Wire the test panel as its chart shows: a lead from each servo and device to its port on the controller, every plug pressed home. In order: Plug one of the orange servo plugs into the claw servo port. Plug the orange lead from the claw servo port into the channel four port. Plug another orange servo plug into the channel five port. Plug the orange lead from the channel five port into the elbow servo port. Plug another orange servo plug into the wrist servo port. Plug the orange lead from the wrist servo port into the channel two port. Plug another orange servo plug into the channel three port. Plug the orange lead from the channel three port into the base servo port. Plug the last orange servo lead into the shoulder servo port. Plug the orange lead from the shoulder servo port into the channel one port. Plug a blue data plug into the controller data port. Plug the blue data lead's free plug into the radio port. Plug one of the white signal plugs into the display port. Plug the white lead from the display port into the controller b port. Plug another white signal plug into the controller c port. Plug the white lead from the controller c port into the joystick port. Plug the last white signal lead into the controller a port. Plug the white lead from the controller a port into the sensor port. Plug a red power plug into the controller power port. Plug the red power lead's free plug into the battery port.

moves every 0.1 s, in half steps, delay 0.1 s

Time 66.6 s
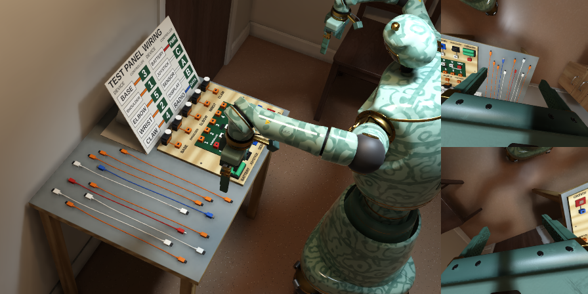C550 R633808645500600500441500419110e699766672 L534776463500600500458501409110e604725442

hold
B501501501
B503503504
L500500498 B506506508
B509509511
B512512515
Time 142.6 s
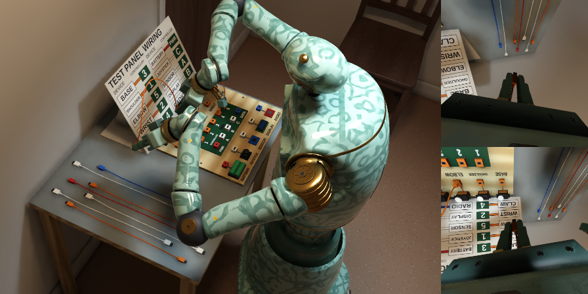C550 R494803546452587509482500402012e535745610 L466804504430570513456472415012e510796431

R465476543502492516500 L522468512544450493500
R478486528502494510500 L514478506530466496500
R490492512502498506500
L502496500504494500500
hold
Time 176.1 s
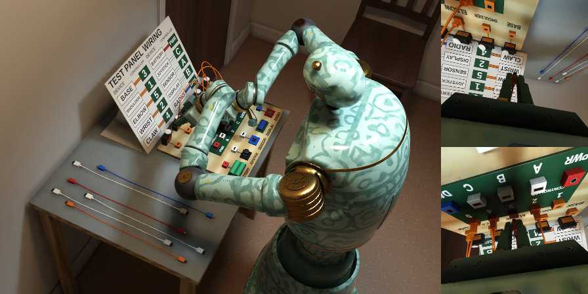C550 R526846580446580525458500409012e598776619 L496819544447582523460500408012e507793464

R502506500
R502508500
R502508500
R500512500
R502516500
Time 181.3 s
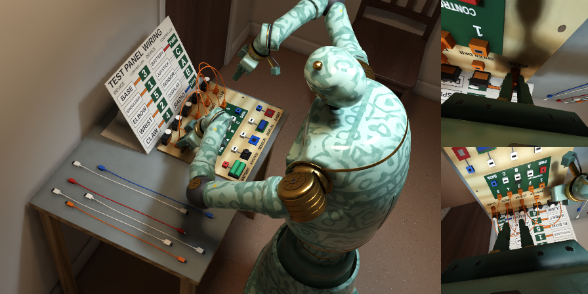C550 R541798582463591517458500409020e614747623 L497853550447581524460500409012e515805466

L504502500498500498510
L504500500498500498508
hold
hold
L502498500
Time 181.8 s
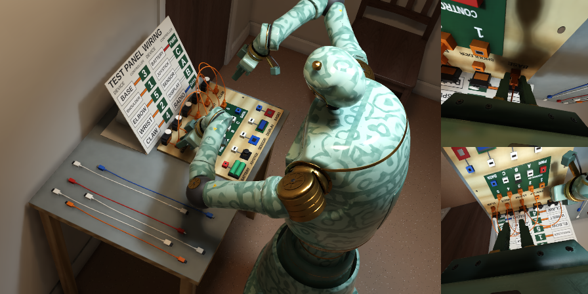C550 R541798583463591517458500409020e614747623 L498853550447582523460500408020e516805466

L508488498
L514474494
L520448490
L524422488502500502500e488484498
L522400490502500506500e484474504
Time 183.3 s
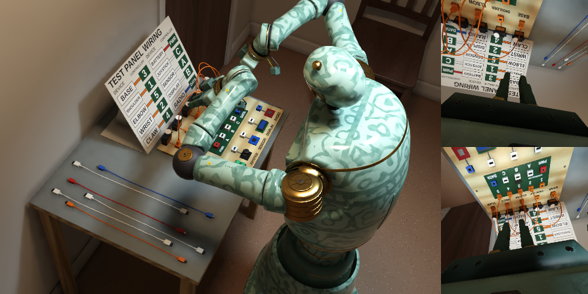C550 R541798583463591517458500409020e614747623 L506799547439574528458500409020e505778471

hold
hold
B502500505
B505501513
B509502522
B512504531
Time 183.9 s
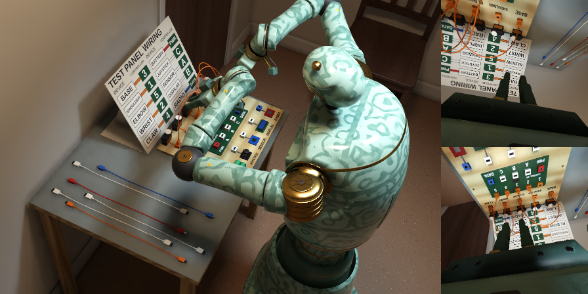C550 R537798581463591516460500408020e611747623 L503798544439574527460500408020e505778469

B515505539
B518505547
B520506552
B522507556
B523507560
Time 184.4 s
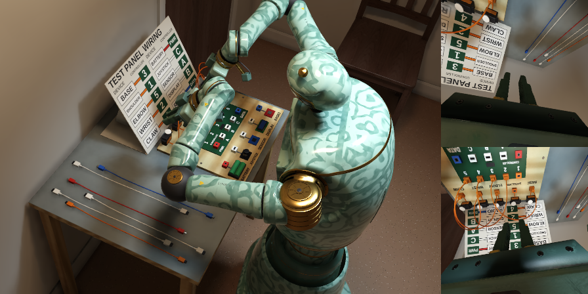C550 R512798567461591510476500403020e580747620 L485799525435574516475500403020e499778452

B524508562
B524508561
B523507558
B521507555
B520506551
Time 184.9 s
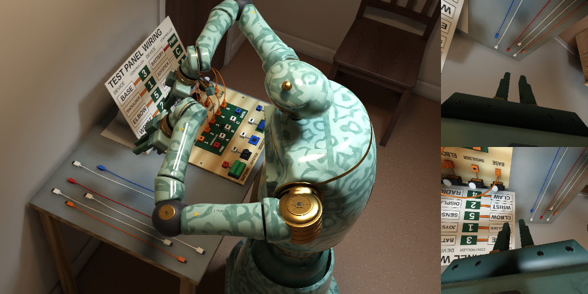C550 R483798541459591501498500400020e538747609 L465799494433574502497500400020e495778426

B517505545
B514504537
B512503529
B508502520
B504502510
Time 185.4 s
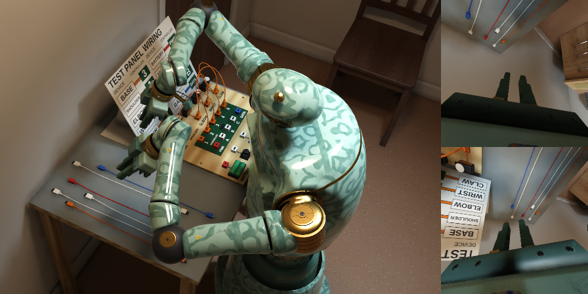C550 R468798521460591495512500401020e510747595 L457799472434574492512500401020e497778409

hold
hold
hold
hold
hold
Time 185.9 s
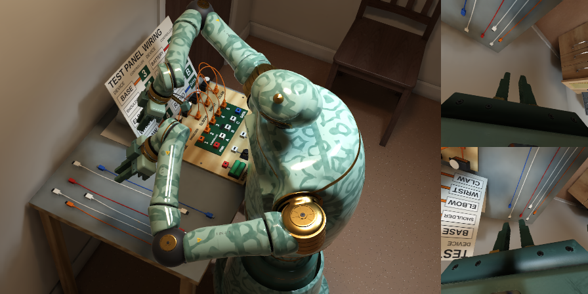C550 R467798520460591495513500401020e507747593 L456799471434574492513500401020e497778406

R502500498 L500500498498502500500
R506504488500502494500 L492504488492510500500
R514512472502506488500 L480510474482522500500
R525522446502512478500 L461518449468542500500
R535530425502516468500 L447528431454560499500
R541536411503520462500 L437532417444572501500
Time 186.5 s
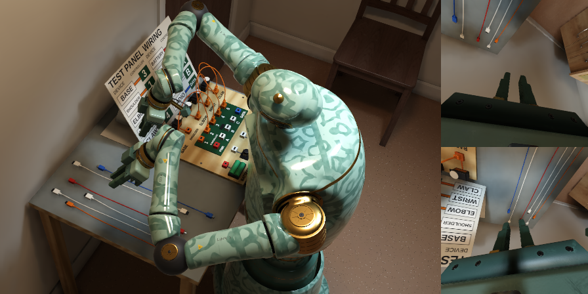C550 R470801514468595497508500400020e501745586 L452801465433574493495487401020e499783401

R545538405501520460500 L431534411438576503500
R547538405497520460500 L429534411438576505500
R545538405495522458500 L429534413436578507500
R545540407495522458500 L435534421436578509500
R545540407493520460500 L441534433436576511500
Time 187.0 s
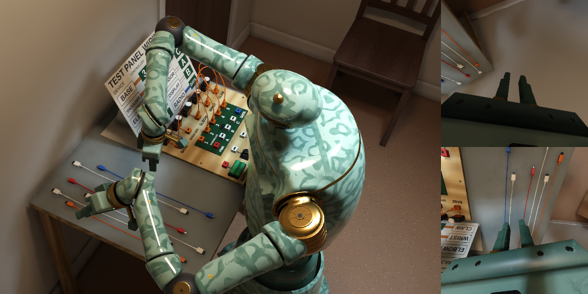C550 R481811489504600500489501401020e485743560 L433811443428570503440441446020e507784379

R545538409491520462500 L451534457434576513500
R543538409489520462500 L460536479432576515500
R541538411487520462500 L466536491432576517500
R541538411487522464500 L468536500432576519500
R543540413485522464500 L470536504432576521500
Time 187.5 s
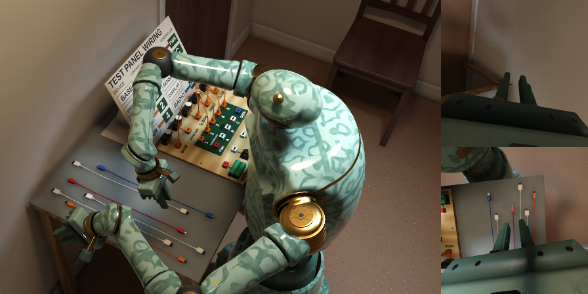C550 R493822464539592489471501404020e479756541 L420821433425565514442426535020e510781372

R541546417483520464500 L472536508432574523500
R535558433482514468500 L478536518432572525500
R529572450484510470500 L482536530432572527500
R522584468484506472500 L489534540436568529500
R516590484486504476500 L493530544442562527500
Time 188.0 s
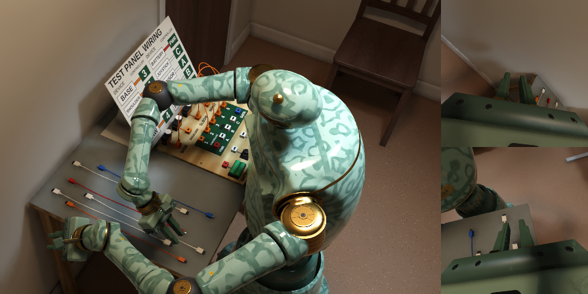C550 R502836444563573471457501410020e480778529 L413831437425560526503463593020e507777376

R510572492490502484500e530580492 L497524536456546521500
R506546498494500490500e526560496 L498514524472530516500
R504524500496500496500 L502508512486514508500
hold
hold
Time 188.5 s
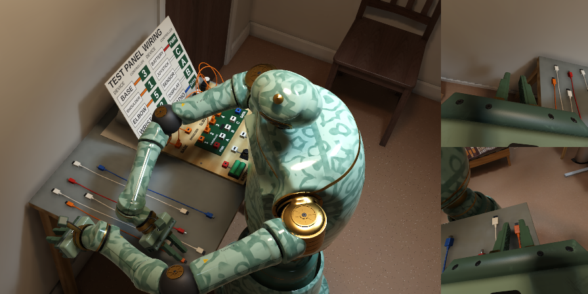C550 R505851441572560465456500410020e487797526 L412837445425557533541500591020e503776382

hold
R500506498500498500500 L500498500
R500510496500496500500
R502512498
R502512500
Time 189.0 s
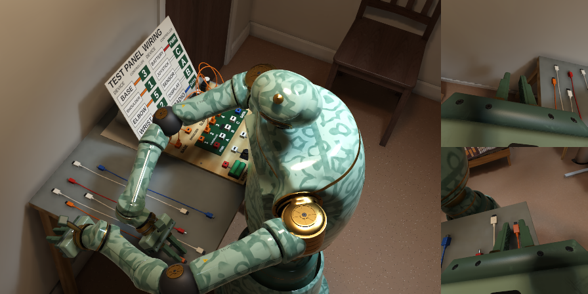C550 R505852441573560466457500410020e487798525 L412836445425557533541500591020e503776382

R500514500
R500512500
R502510500
R502506500
hold
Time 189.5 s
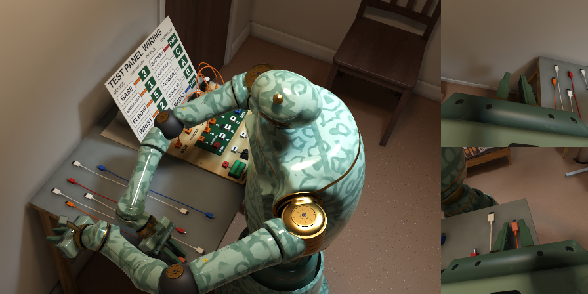C550 R505856441573560466458500409020e489799524 L412836445425557533541500591020e503776382

R500502500
R500502502502500502480
hold
hold
R502502502500500500500
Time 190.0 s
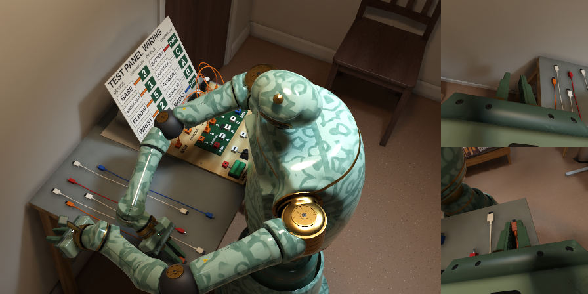C550 R505856441572560466457500409012e488799524 L412836445425557533541500591020e503776382

hold
hold
R502500502504500506500 L502498502
R502494500508500514500 L504498506
R502486500512500526500 L508498514
R502480498513500536500 L510500522
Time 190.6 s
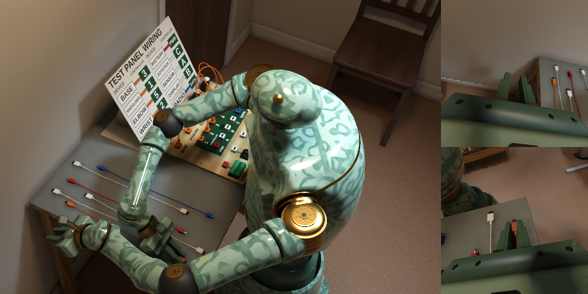C550 R505856441569564468457500410012e488797524 L412836445425557533541500591020e503776382

R502480498511500538500 L512502530
R504480500505500536500 L511504536
R504484502498500532500 L509510544
R504490504492500528500 L507514550500502500500
R506492502490500524500 L507514554
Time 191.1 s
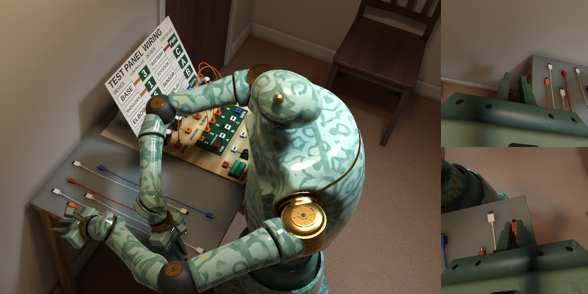C550 R506852441544585473458493410012e482784525 L415838453425558533541500591020e502779386

R506492502490498524500 L509514556
R506490502492498524500 L511516556
R506492504496498522500 L509516558
R506492504498498522500 L509516556
R506494504500496522500 L509516556500502502500
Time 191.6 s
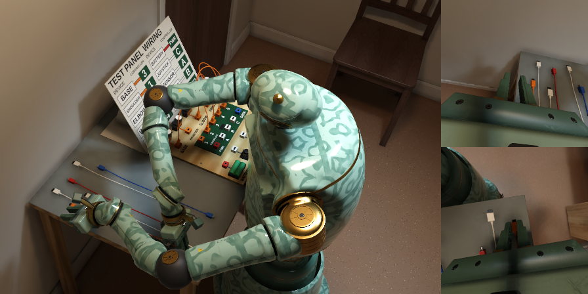C550 R507850442525591467462478410012e481779528 L417843468426558534542500591020e500784397

R506494504504496522500 L507514556
R506494502506496520500 L507516554
R504494502506496516500 L507526546
R504494502504498512500 L507534536
R502496502502498508500 L506534522
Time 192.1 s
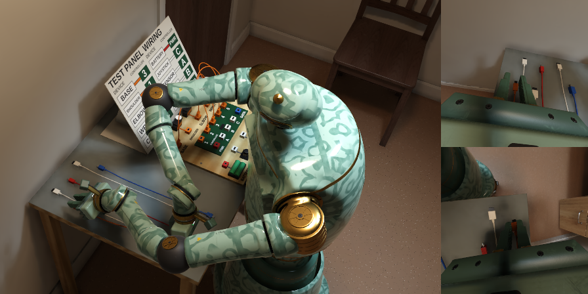C550 R508849443509595470470474408012e480773524 L419848483426557535542500591020e500790409

R502498502502498504500 L504528510
L502516504
hold
hold
hold
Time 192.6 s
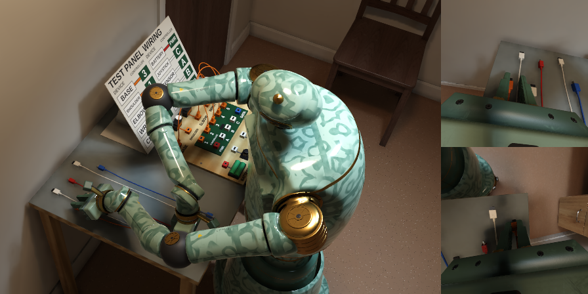C550 R508848443505596471472474408012e480772522 L420854486426557535542500591020e501794414

hold
hold
R502500500 L500498498
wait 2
L500498500
hold
L500500498
L504502492500494500500
L508504484500490500500
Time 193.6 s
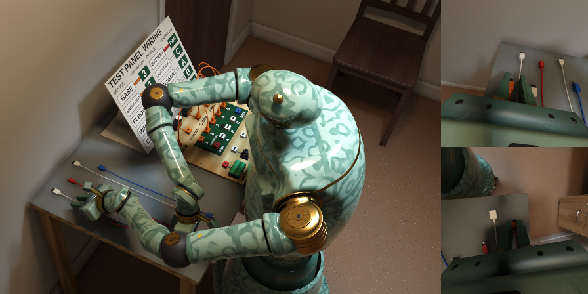C550 R508848443505596471472474408012e480772522 L419854485426557534542500591020e501794414

L506504488500492500500
L502506496
L502510502
L502512500
L500512500
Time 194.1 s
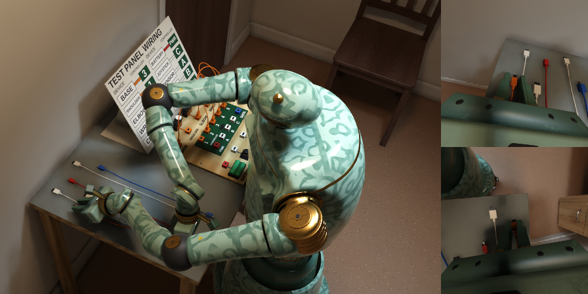C550 R508848443505596471472474408012e480772522 L420856483424558531538500593020e502796413

L500510500
L500510500
L502508500
hold
hold
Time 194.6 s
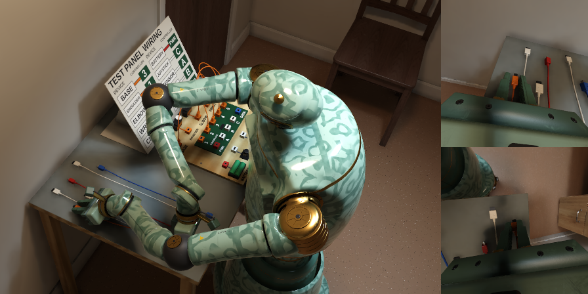C550 R508848443505596471472474408012e480772522 L420858483424557531538500593020e503797414

R500500500 L502506500500500500480
hold
L500504500
hold
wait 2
R500488508 L506490492498500498500
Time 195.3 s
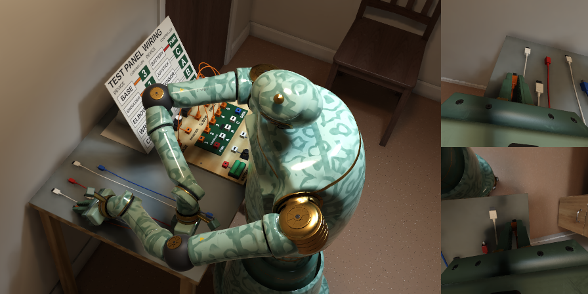C550 R508848443505596471472474408012e480772522 L420859483424557531537500593012e503798414

R500474518504500500500 L510474482500498496500
R499456536508500502500 L513450460510492492500
R499446550512500502500 L515436440520484486500
R495442562516500502500 L509430420532472478500e503460408
R493444568518500502500 L501432406544462473500
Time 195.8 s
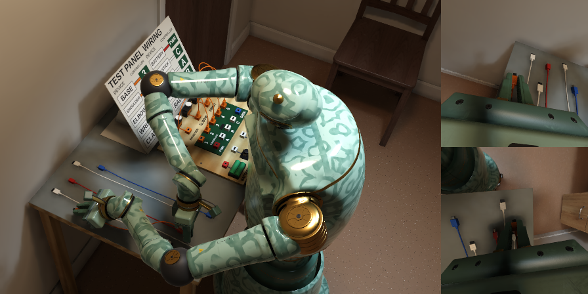C550 R508839452504597477472479406012e479763526 L423848473426560530529488595012e502793402

R491446570518500502500 L497434400550456471500
R489448568518500502500 L495434400550452471500
R483452560520498504500 L499438408550450473500
R475456550522496504500 L507444424550446475500
R463462535522494504500 L519452444552442477500
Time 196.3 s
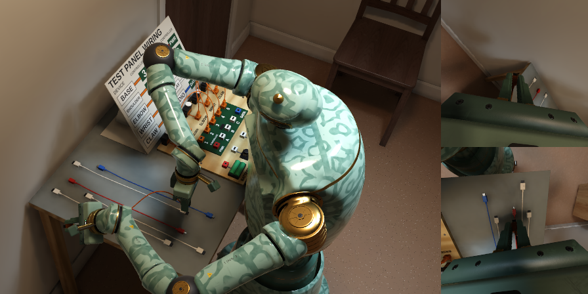C550 R504825469501600493473494404012e480746536 L422831448430566528481445581012e507786380

R456468521520490506500 L529460464550438479500
R450470511520488510500 L532464476550436483500
R448470507518486512500 L534464481552434485500
R448472507516486516500 L536464481552434487500e512508488
R448472507514488518500 L536464483552434487500
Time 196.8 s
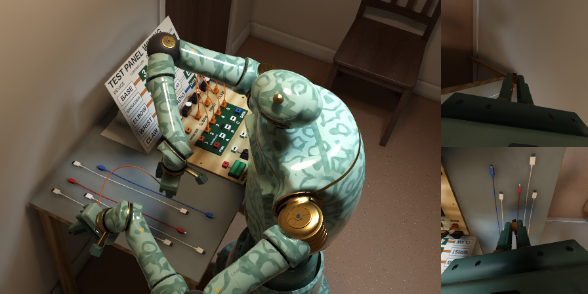C550 R492817474493599510483509402012e483736535 L430821439429568518436427524012e513788372

R448472507512488520500 L536464485552434489500
R448472507508486522500 L536464483552434491500
R448472505506484524500 L536464483552434493500
R448472505502486524500 L534466483552434495500
R450472507498486524500e502496524 L536466483554432495500
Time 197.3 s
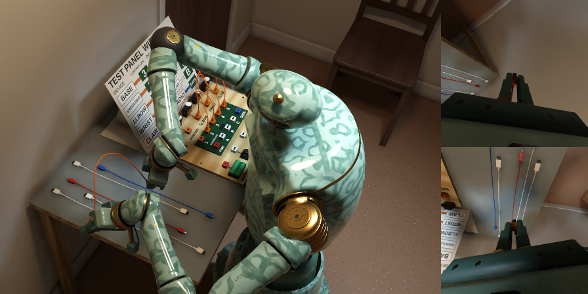C550 R478809475472595516494515401012e486730533 L440812435428569507438439451012e515791371

R448472507496484526500e499500534 L536464483554432497500
R448472507492484526500e499504540 L536464483552432499500
R448472507490484524500e499510548 L536466483552432501500e496500504
R452472507486484522500 L534466483550436503500e494494502
R458476507486484520500 L530470484546442503500
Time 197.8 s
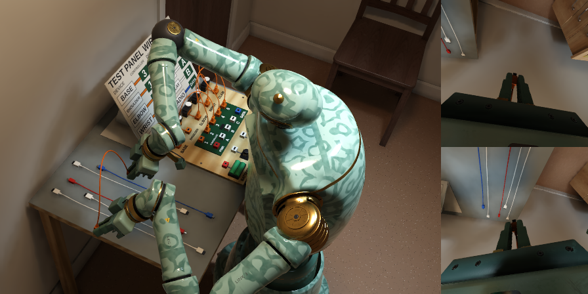C550 R463802477451587504506508400012e486730542 L449803430429570496484478404012e516793372

R468482506488488514500 L522478488534456503500
R478488502492492508500 L516482492522470502500
R490494500496496504500 L508490496512484500500
R498496500
L502498500500500500500
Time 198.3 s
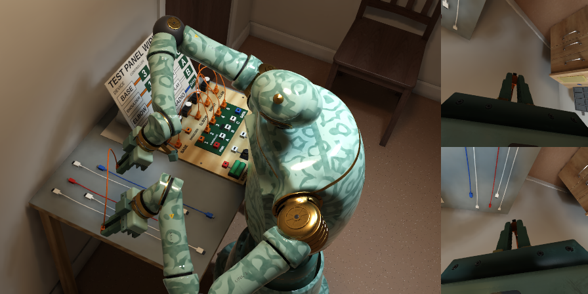C550 R457799478443582493513500401012e486734552 L453798427430571491514500401012e514792372

hold
hold
hold
B497498493
B492495481
R504498504498500502500 B486492467
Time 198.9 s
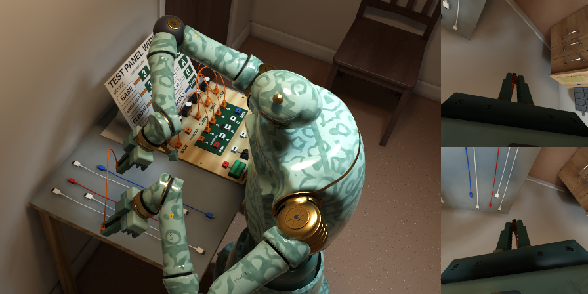C550 R457799479443582493512501401012e487734553 L453799428430571491513500401012e514791373

B480489454
L502498504 B475486443
B471484434
R502498502 B468483429
B466483425
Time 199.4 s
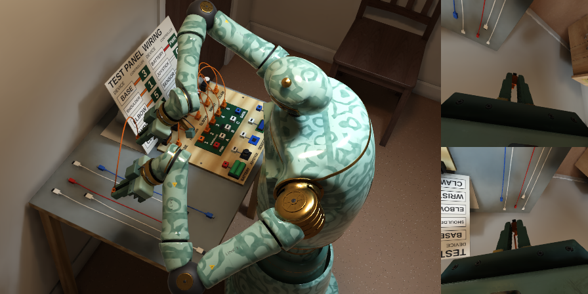C550 R470799511442582503495500400012e513734578 L457799461430571504495500400012e507792395

B466483425
B468483428
B471484434
B474486441
B479489452
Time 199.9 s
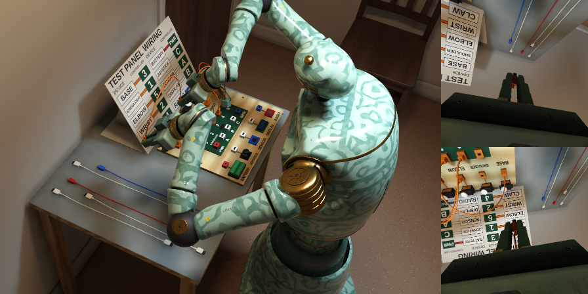C550 R500799551445582518468500405012e559734605 L474799507433571522468500405012e504792431

B485491465
B491494479
hold
hold
hold
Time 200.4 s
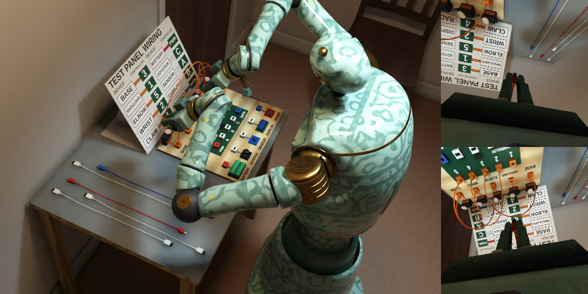C550 R516799566448582524458500409012e580734612 L485798525436571530458500409012e506792445

hold
hold
hold
hold
hold
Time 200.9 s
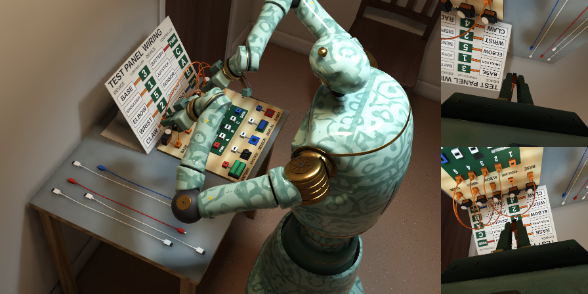C550 R515799566448582524458500409012e579734612 L485799524436571530458500409012e506792445

hold
R498514500 L512506498500500498500
R492532500500500502500 L524516494498500496500
R484560502502500504500 L542530491496498494500
R478582504 L556540489496498490500
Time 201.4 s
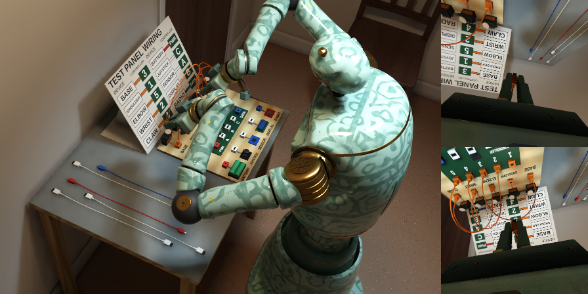C550 R514804566447581524458500409012e578737612 L488801524437572529458500409012e506792445

R476598504502500504500 L556546489494498488500
R476604506 L548550491494498486500
R478608508 L532550494494500486500
R480606508 L518546496494500488500
R486594506 L508534498496498492500
